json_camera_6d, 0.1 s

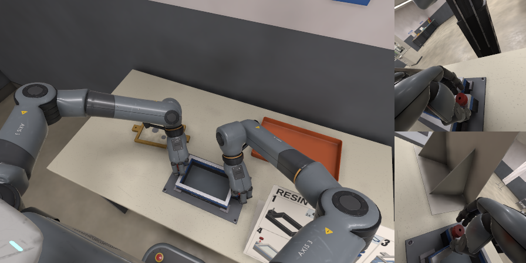R 147 198 771, 3 55 84, 27 80 -53, 42, tips 16 17 123, 26 75 125, 6 76 125, -13 42 60. L -75 123 831, 2 55 84, -25 -81 53, 42, tips 17 -18 123, 26 -76 124, 6 -75 124, -13 -40 61. Base. Camera 1699, -3 -55 -83
{"right": {"position": [0.147, 0.198, 0.771], "rotation": [0.963, -0.240, 0.124, 0.269, 0.801, -0.534], "gripper": 0.042, "thumb": [0.016, 0.017, 0.123], "index": [0.026, 0.075, 0.125], "middle": [0.006, 0.076, 0.125], "ring": [-0.013, 0.042, 0.060]}, "left": {"position": [-0.075, 0.123, 0.831], "rotation": [-0.967, 0.223, -0.120, -0.252, -0.807, 0.535], "gripper": 0.042, "thumb": [0.017, -0.018, 0.123], "index": [0.026, -0.076, 0.124], "middle": [0.006, -0.075, 0.124], "ring": [-0.013, -0.040, 0.061]}, "base": [0.000, 0.000, 0.000]}

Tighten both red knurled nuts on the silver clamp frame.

{"right": {"position": [0.147, 0.199, 0.771], "rotation": [0.726, -0.585, 0.361, 0.687, 0.595, -0.418], "gripper": 0.047, "thumb": [0.017, 0.014, 0.123], "index": [0.026, 0.078, 0.125], "middle": [0.006, 0.079, 0.125], "ring": [-0.013, 0.041, 0.065]}, "left": {"position": [-0.074, 0.124, 0.829], "rotation": [-0.732, 0.581, -0.357, -0.681, -0.599, 0.421], "gripper": 0.046, "thumb": [0.017, -0.015, 0.123], "index": [0.026, -0.078, 0.125], "middle": [0.006, -0.078, 0.124], "ring": [-0.013, -0.040, 0.066]}, "base": [0.000, 0.000, 0.000]}
